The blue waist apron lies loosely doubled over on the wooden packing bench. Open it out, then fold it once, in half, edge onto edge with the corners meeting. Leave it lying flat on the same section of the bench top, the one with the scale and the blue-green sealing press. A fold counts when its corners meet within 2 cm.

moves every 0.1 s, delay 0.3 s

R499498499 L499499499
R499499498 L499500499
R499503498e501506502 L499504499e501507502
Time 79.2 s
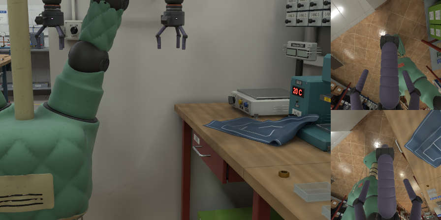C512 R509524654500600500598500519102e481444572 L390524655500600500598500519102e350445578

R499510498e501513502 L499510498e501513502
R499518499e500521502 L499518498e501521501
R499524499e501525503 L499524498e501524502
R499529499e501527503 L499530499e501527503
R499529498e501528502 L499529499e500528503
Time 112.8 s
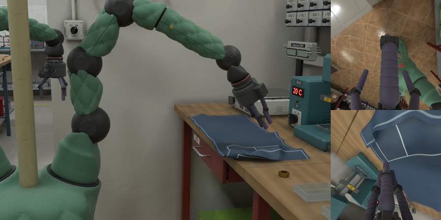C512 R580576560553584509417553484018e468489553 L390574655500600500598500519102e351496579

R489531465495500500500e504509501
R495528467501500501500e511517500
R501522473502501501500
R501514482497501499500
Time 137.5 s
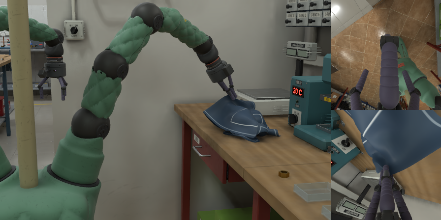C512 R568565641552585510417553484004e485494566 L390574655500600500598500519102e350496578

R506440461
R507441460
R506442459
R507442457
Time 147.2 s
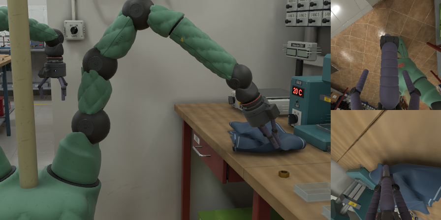C512 R586589547552585510417553484004e481491552 L390574655500600500598500519102e350496579

R501500490500500500540
R502498483500500500540
R503494478500500500540
R504491474500500500540
R504486472500500500533
R503471480
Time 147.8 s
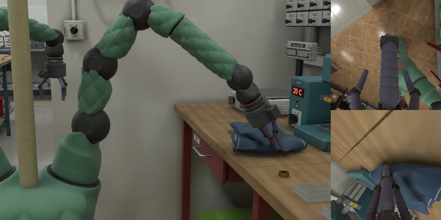C512 R587589544552585510417553484014e482492552 L390574655500600500598500519102e351496579

R502454492500500500520
R500444511
R499443527500500500515
R498448540
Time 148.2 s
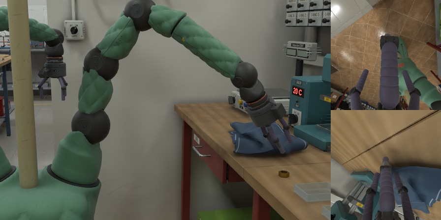C512 R588584537552585510417553484053e481491552 L390574654500600500598500519102e350496579

R499451547500500500515
R498455551
R497457553500500500512
R496461556
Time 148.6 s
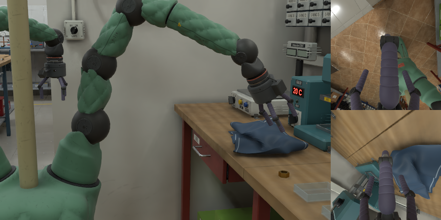C512 R588567546552585510417553484078e474487554 L390574655500600500598500519102e351496579

R495464558501500500506
R493470560
R492474561
R490479563
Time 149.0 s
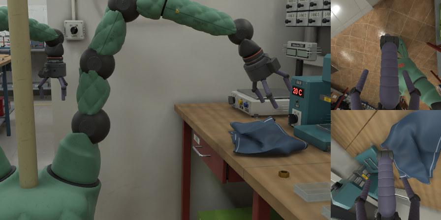C512 R587554563552585510417553484096e470485553 L390574655500600500598500519102e351496578

R489481564500500499503
R488486565
R488488566
R487490566501500500500
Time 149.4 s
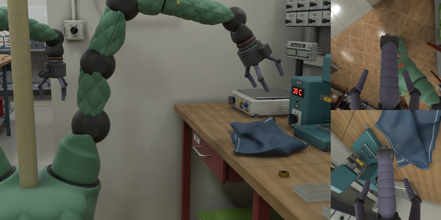C512 R585546583552585510417553484101e470485551 L390574655500600500598500519102e351496578

R487490566
R487491566
R487492562
R490494545
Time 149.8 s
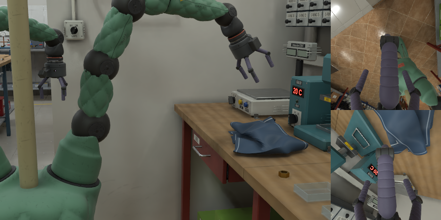C512 R581543605552585509417553484102e476487553 L390574655500600500598500519102e351496578

hold
R497497508
hold
hold
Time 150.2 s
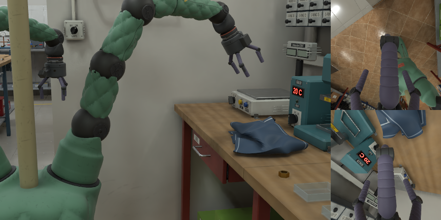C512 R578541623552585509417553484102e481489559 L390574655500600500598500519102e350496578

hold
R510509488500503500490
R521519477500507500480
R530529468500511500500
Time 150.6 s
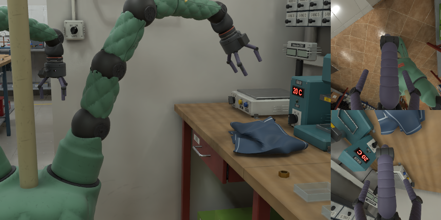C512 R577541625552585510417553484102e481490559 L390574655500600500598500519102e350496578

R533533465500512500475
R532535465500512500500
R530537466500512500493
R526541468500512499500
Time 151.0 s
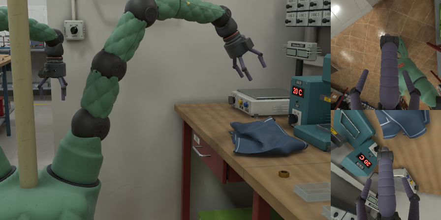C512 R584547618553585506416553491076e484491560 L390574655500600500598500519102e350496578

R522544472500511499495
R517549475500511499500
R514548479500509499500
R509535484500507500500
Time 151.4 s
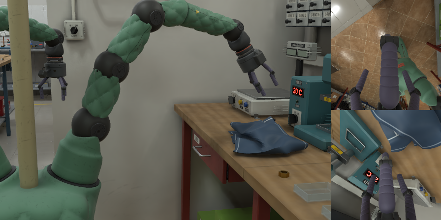C512 R594560608553585499415553502064e489495562 L390574655500600500598500519102e350496578

R504519491
hold
R499499498
hold
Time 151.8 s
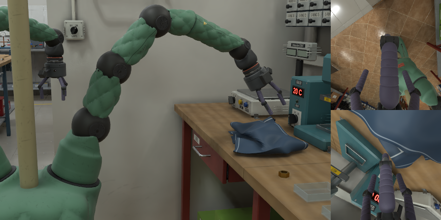C512 R598574602552585494416553510062e493498564 L390574655500600500598500519102e350496578

hold
R495511500500504499496
R491525501500507499500
R490536501500507500500
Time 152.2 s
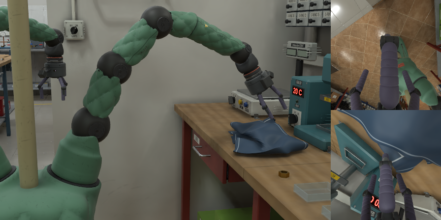C512 R598575601552585493416553511062e493498564 L390574655500600500598500519102e350496578

R493537500
R497532499
R498527499500500500486
R497517499
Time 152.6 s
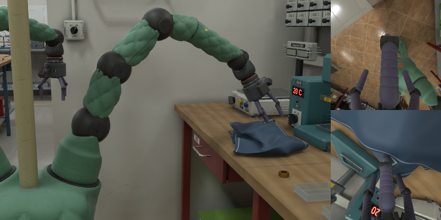C512 R596585602552585490417553516058e495500566 L390574655500600500598500519102e350496578

R495510499500500500479
R494504500
R494503500501500500479
R494503500
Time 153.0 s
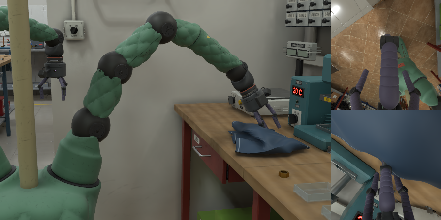C512 R596592602552585490417553516037e497502567 L390574655500600500598500519102e350496578

R495503499500500500490
R495503500500500500492
R495504500500500501493
R495505500500500501495
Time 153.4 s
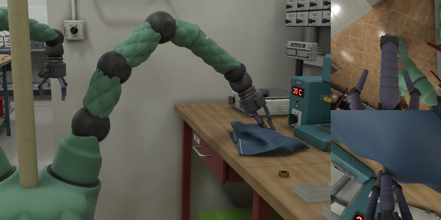C512 R594593602552585490417553517014e496502566 L390574655500600500598500519102e350496578

R496502500
R496486503
R495468508
R493451514500498501500
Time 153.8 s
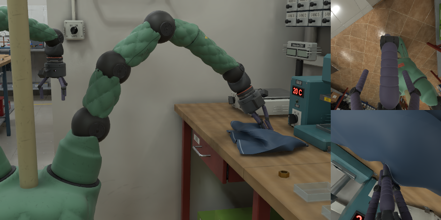C512 R594592602553584490418554516007e495501566 L390574655500600500598500519102e351496578

R491441519500496500500
R487442524500493500500
R486448528501491500500
R489463522
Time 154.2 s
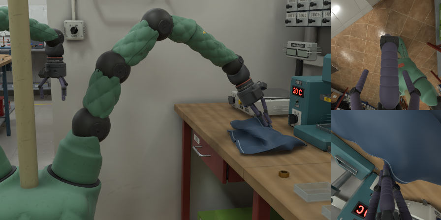C512 R592581606553585490417553515007e492498565 L390574655500600500598500519102e350496578

R493479512501495501500
R497491503500498501500
hold
R499498499500500500500
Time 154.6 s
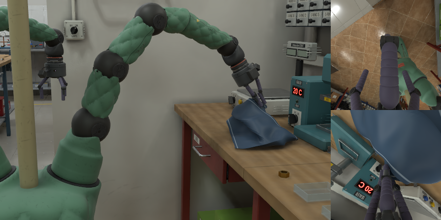C512 R588568614553585495416553509007e489495564 L390574655500600500598500519102e350496578

hold
hold
hold
hold
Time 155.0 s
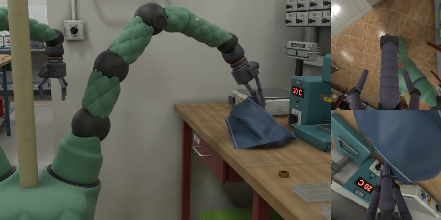C512 R588568614553585495416553508007e489495564 L390574655500600500598500519102e350496578

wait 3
R491501520500496500500
R483506541500492500500
R476510559500488500500
R473514564500487500500
R472516564500486500500
R471517563501486500500
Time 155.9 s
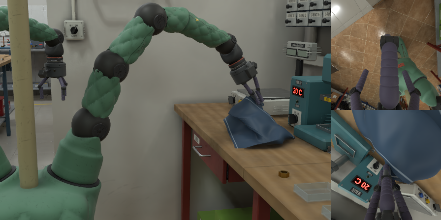C512 R585569621553585498415553504007e489497567 L390574654500600500598500519102e350496578

R470520562501486500500
R470522561501487500500
R470526560501487500500
R472528560501488500500
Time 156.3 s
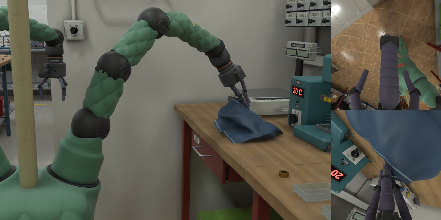C512 R577575642553585505416553491007e491500574 L390574655500600500598500519102e350496578

R473531558501489500500
R476532555500491500500
R482524539500494500500
R490513521
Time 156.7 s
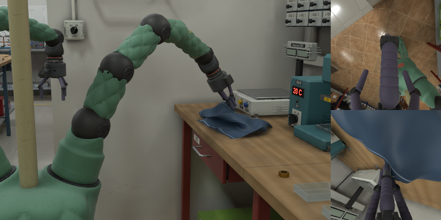C512 R568584662551585513418553480007e492506584 L390574655500600500598500519102e350496578

hold
hold
hold
hold
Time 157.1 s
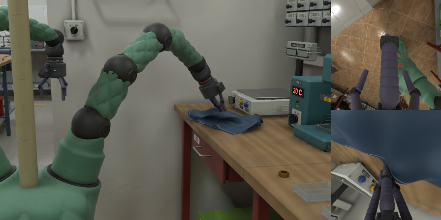C512 R562591674550585515419553474007e493510591 L390574655500600500598500519102e350496578

R499498499501500500517
R499496499501500500540
R499492499
R499486499500500500540
R500469500500500499540
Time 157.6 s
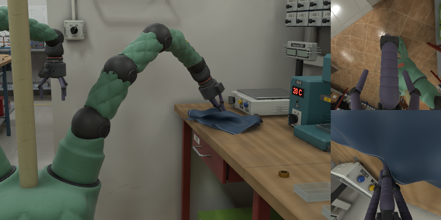C512 R562591674550585516419553474007e493510591 L390574655500600500598500519102e350496578

R500450501500500499540
R502436504500500500533
R503430507500500500533
R505431512
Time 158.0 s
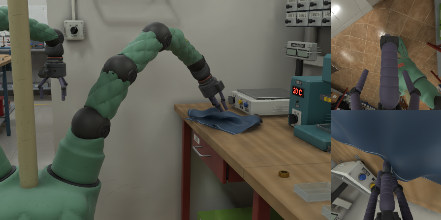C512 R562586674551585516419553474039e492508590 L390574655500600500598500519102e350496578

R506432515500501500532
R507431518
R508435517
R505452512500501500500
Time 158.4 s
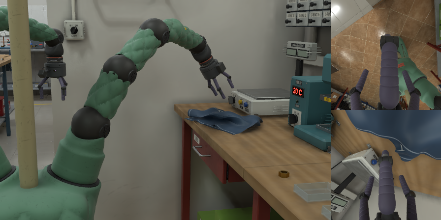C512 R564565677551585516419553474084e491507591 L390574655500600500598500519102e350496578

hold
R500489501
hold
hold
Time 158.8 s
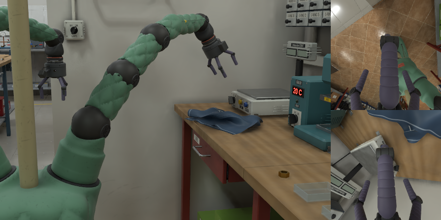C512 R566547683550585515419553475102e491512600 L390574655500600500598500519102e350496578

hold
R486511497500495500488
R471524494500491500477
R458534490500487500500
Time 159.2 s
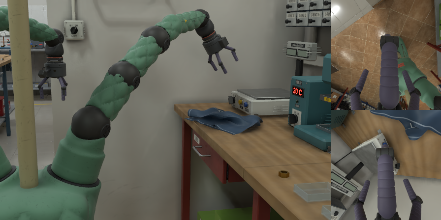C512 R566545683551585515419553476102e491513600 L390574655500600500598500519102e350496578

R454537488501486500464
R455541488501485500500
R457544488500485500472
R460546488500485501500
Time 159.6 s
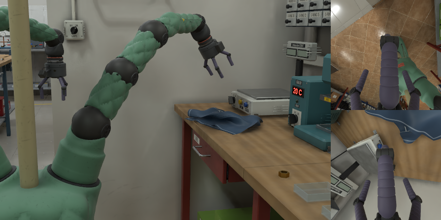C512 R558553682549585520422553468088e488504589 L390574655500600500598500519102e350496578

R464544487500486501500
R475532490500490501500
hold
hold
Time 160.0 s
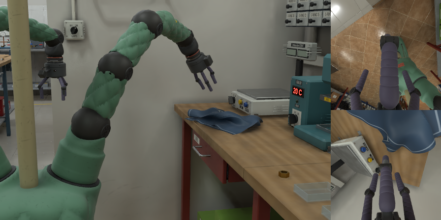C512 R545567678546584528428554456052e484499580 L390574655500600500598500519102e351496578

R498500498500499500500
hold
hold
hold
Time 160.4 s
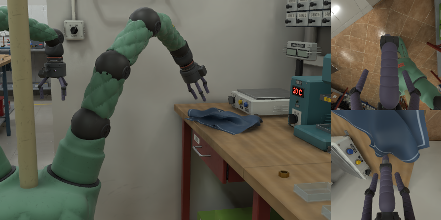C512 R540574677543585531431553451052e484498578 L390574655500600500598500519102e350496578

R501508500500494500500
R503518500500488500500
R504527500500484500500
R504530500500483500500
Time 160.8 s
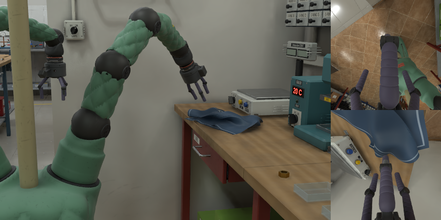C512 R540574676543585531431553451052e484498578 L390574655500600500598500519102e350496578

R502528500500487500500e509505506
R501525500e508504507
R500521499
R499518499501499500488
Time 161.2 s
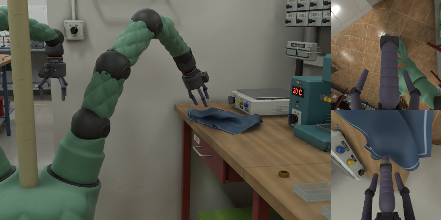C512 R541583677537585538440553440052e486500579 L390574655500600500598500519102e350496578

R498512498
R497507497500500500475
R497503496
R497502496500500500469
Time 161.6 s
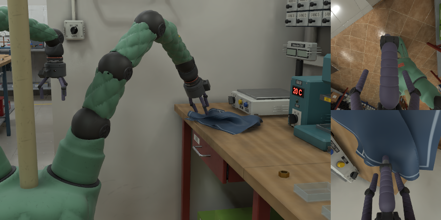C512 R542590677536585539443553437052e488501580 L390574655500600500598500519102e350496578

R497501496
R497501496501500500486
R497501496
R497502496
